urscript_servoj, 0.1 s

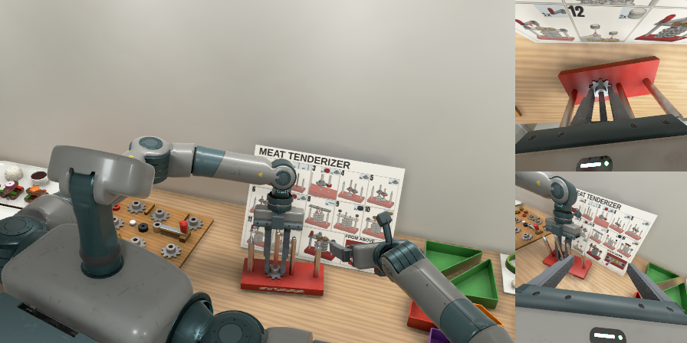R joints 99 77 -103 128 -112 31 -155, 608 -274 228, 65 53 -54, 63 -78 0, 128. L joints 85 8 -97 69 -72 83 -98, 606 -51 49, -32 -14 -94, 40 -92 0, 32. Torso joints 731. Base. Camera -460 -565 1169, 73 39 -57, 49 -87 2
servoj([1.7255, 1.3365, -1.7960, 2.2354, -1.9545, 0.5338, -2.7096]) # right
rq_move(0) # right
servoj([1.4846, 0.1332, -1.6868, 1.2042, -1.2565, 1.4561, -1.7023]) # left
rq_move(190) # left
set_torso([0.731])
set_base([0.000, 0.000, 0.0000])

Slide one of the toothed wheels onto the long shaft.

servoj([1.7258, 1.3370, -1.7959, 2.2362, -1.9548, 0.5340, -2.7093]) # right
servoj([1.5111, 0.1362, -1.6727, 1.2169, -1.2404, 1.4773, -1.6877]) # left
set_base([0.000, 0.000, 0.0002])
